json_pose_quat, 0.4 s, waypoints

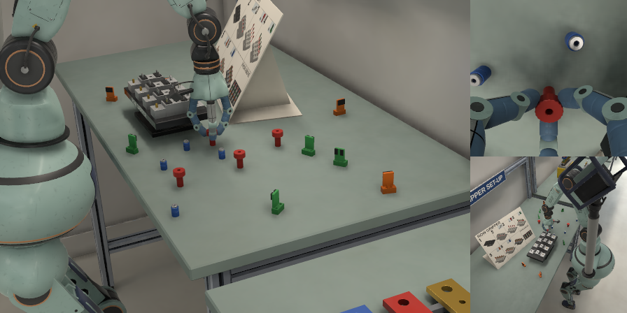R 349 -89 36, 0 0 -100, 29 96 0, 20, tips 0 -18 146, 16 9 146, -15 9 146. Base. Camera -180 -1578 724, 33 84 -43, 92 -39 -6
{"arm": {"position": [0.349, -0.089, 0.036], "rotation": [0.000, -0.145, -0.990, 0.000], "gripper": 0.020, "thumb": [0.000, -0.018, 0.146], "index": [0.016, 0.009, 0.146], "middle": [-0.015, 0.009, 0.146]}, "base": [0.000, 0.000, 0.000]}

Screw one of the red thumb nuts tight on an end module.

{"arm": {"position": [0.349, -0.078, 0.107], "rotation": [-0.001, -0.141, -0.990, -0.001], "gripper": 0.005, "thumb": [0.000, -0.010, 0.142], "index": [0.005, 0.002, 0.140], "middle": [-0.003, 0.002, 0.140]}}
